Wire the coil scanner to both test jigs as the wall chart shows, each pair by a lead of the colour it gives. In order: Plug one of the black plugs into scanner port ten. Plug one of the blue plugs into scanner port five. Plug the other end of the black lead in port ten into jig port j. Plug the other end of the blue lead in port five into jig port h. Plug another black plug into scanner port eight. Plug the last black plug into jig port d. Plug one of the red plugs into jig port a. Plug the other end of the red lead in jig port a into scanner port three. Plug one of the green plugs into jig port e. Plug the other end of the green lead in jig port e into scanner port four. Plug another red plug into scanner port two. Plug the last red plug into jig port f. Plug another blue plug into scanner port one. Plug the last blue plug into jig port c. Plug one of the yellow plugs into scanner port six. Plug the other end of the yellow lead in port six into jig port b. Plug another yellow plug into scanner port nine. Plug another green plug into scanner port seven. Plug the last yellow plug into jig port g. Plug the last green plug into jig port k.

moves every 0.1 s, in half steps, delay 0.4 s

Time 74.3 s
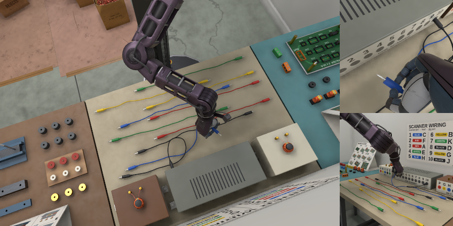C569 R531723314557581514439553441002t515528590i515548592m505537557r492535551l482534546e466663364

R476528478513528494500
R487534477511524495500
R493536477509522496500
R501530475507514497500
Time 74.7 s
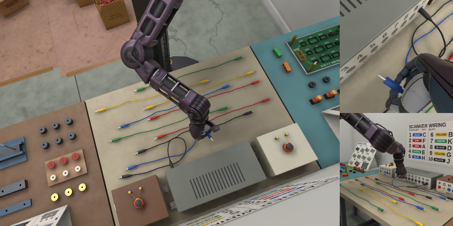C569 R524725311563577510432561460002t515528590i515548592m505537557r492535551l482534546e465662364

R505520478504510498500
R507510481502504499500
R507506486
hold
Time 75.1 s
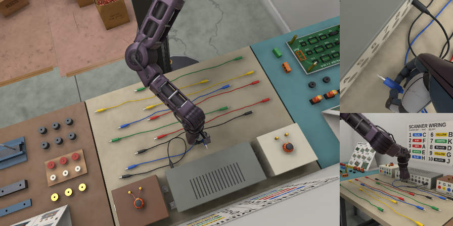C569 R521731306567574505429566475002t515528590i515548592m505537557r492535551l482534546e468664363

hold
hold
R501498502
hold
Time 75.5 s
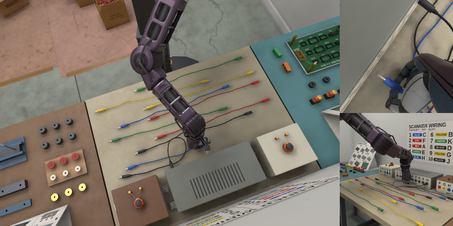C569 R522734302568573505429567478002t515528590i515548592m505537557r492535551l482534546e472666361

hold
R503498496503498501500
R506496493505496502500
R506496493
